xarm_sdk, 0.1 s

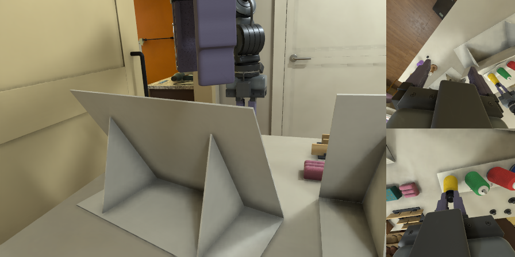R 116 -408 133, 0 0 -100, 84 -54 0, 17. L 319 -26 330, 0 0 -100, 0 -100 0, 94. Base. Camera 382 242 355, -18 -93 -31, -98 21 -6
right.set_servo_cartesian([115.6, -408.0, 133.4, -180.0, -0.2, 57.1])
right.set_gripper_position(155)
left.set_servo_cartesian([319.2, -25.7, 329.8, -180.0, 0.0, 0.0])
left.set_gripper_position(850)
base.move(0.0, 0.0, 0.0)

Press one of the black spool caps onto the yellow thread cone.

right.set_servo_cartesian([115.6, -408.0, 134.4, -179.9, -0.3, 57.1])
right.set_gripper_position(416)
left.set_servo_cartesian([319.3, -25.7, 330.2, -180.0, 0.0, 0.0])
base.move(-0.2, 0.1, 0.0)
